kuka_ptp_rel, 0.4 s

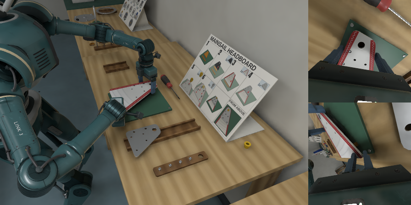R joints 38 58 -58 118 -90 52 48, 379 -106 887, 7 71 -70, -6 -70 -72, 21. L joints 69 18 -73 77 -113 95 82, 521 73 887, 0 1 -100, 45 -89 -1, 93. Torso joints 405. Base. Camera 394 -849 1541, 14 76 -63, 98 -18 0

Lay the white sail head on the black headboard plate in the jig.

R: PTP_REL {A1 -0.83, A2 -0.43, A3 -0.41, A4 -0.95, A5 -0.41, A6 -0.71, A7 -1.03}
R: GRIP(21.1)
L: PTP_REL {A1 -0.70, A2 -0.11, A3 -0.38, A4 -0.55, A5 -0.54, A6 -0.92, A7 -0.30}
L: GRIP(84.8)
